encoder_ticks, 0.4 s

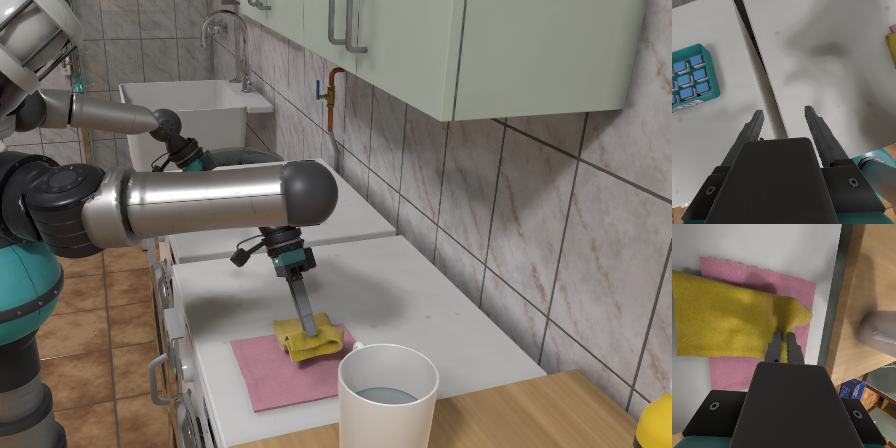R joints 107 65 -128 114 78 -94 92, 303 -375 920, -21 -44 -87, -63 -62 46, 8. L joints 95 17 -109 66 112 -44 -18, 573 -35 972, 28 -47 -84, -86 -52 0, 60. Torso joints 262. Camera -545 -799 1542, 83 37 -41, 42 -91 3
3262,2789,590,3343,2939,975,3091,8,3131,2247,807,2794,3325,1544,1838,60,262

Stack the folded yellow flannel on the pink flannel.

3249,2793,593,3331,2973,952,3154,5,3131,2247,807,2794,3325,1544,1838,60,262
